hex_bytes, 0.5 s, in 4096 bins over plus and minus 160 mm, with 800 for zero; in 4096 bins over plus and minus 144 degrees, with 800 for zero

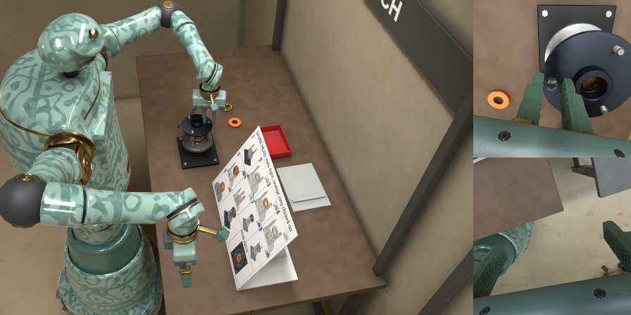R -75 971 544, 0 100 0, 11 0 -99, 110. L -46 1128 1195, -1 100 0, -100 -1 1, 20. Base. Camera 1290, 3 74 67, 100 -5 0

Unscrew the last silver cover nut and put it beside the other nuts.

8008008008008008000008008028077FD804B75D0F800800800
